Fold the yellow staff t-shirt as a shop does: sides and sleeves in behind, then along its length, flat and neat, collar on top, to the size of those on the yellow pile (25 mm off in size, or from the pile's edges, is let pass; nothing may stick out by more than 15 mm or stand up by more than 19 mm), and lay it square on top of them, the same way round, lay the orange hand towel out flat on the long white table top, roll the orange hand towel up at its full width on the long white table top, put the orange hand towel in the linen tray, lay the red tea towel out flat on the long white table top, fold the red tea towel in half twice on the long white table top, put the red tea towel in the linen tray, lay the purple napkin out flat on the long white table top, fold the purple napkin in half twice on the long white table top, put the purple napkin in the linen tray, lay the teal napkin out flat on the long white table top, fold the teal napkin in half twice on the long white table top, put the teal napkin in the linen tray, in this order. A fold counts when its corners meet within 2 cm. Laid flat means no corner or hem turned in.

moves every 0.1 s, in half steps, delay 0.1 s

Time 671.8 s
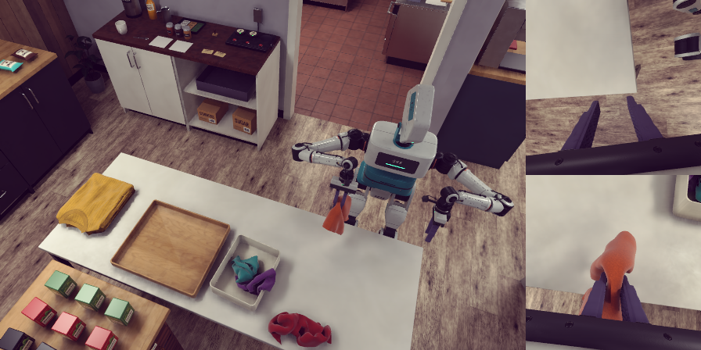C550 R596892512484591461407499536023e551857582 L704895476489596475536527589051e781856495

hold
R500500500500502500490
hold
hold
hold
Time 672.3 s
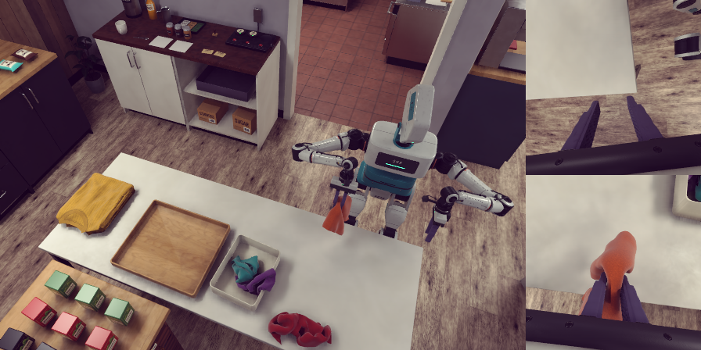C550 R596892512484591461407499537023e551857582 L704895476489596475536527589051e781856495

hold
hold
hold
R500498500500500500490
hold
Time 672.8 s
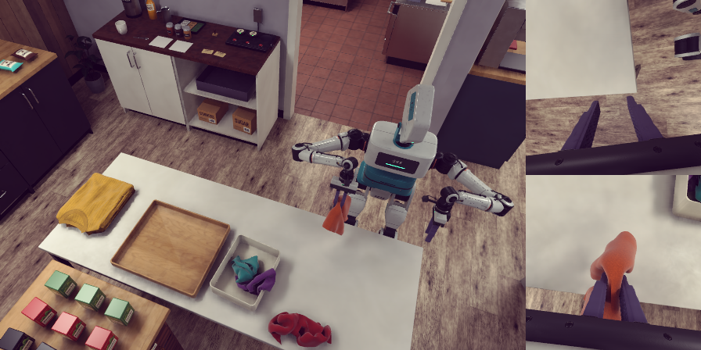C550 R597892512484591461407499536019e551857582 L704895476489596475536527589051e781856495

hold
hold
hold
hold
hold
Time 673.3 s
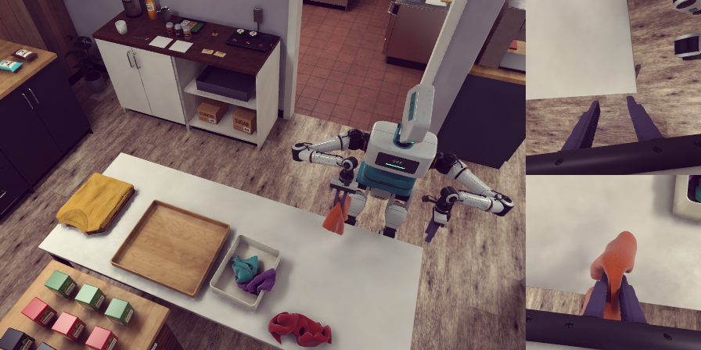C550 R597892512484591461407499536019e551857582 L704895476489596475536527589051e781856495

hold
R500498500e498490504 L500496500
R500488500e498480504 L500486500
R498472502e500470502 L500474500e498470498
R500460502e500466498 L500462500e496464498
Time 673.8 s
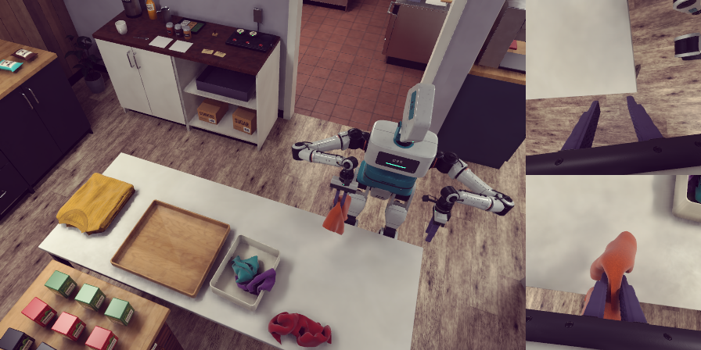C550 R597890512484591461407499536019e551853583 L704893476489596475536527589051e781852495

R500452500e502462496 L500454500e496462496
R500454500e500458496 L500454500e498456496
R500466500e500466500 L500466500e498464500
R500470500e500470500 L500470500e498470500
R500464500e500462500 L500464500e498462500
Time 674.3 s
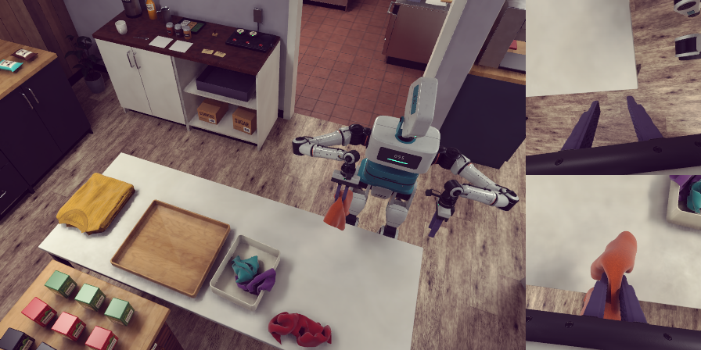C550 R596879512484591461407500536019e551843582 L704881476489596475536527589051e781842494

R500456500e500456500 L500456500e498456500
R500454500e500456500 L502454500e498454500
R500456500e500456500 L500456500e500454500
R500462500e500458502 L500462500e500456500
R500470500e498462504 L500472500e502462502
